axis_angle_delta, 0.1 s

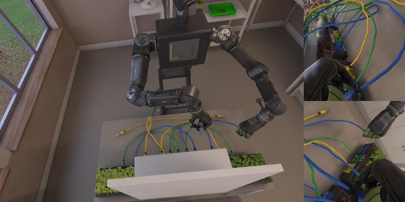R 520 -2 258, 35 -30 -89, -1 95 -32, 1, tips 18 35 105, 18 57 108, 7 45 63, -10 43 56, -22 41 51. L 529 280 107, 38 0 -93, -1 100 0, 1, tips 18 -35 106, 18 -57 108, 7 -45 63, -10 -43 56, -22 -42 51. Base. Camera 848 -168 1035, -56 -4 -83, 7 99 -10

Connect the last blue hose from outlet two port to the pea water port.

right position: 2.8 0.4 -2.0; rotation: -0.31 0.83 0.46 8.3; gripper: 0.0; thumb: 0.2 1.6 -0.9; index: 0.4 -1.7 -1.2; middle: 0.0 -0.1 0.0; ring: 0.0 0.0 0.0; little: 0.1 -0.1 0.1
left position: 1.6 -0.1 -4.2; rotation: 0.11 0.96 -0.27 3.8; gripper: 0.0; thumb: 0.2 -1.6 -0.9; index: 0.4 1.7 -1.2; middle: 0.0 0.0 0.0; ring: 0.0 0.0 0.0; little: 0.1 0.0 0.0
base: 0.0 0.0 0.0
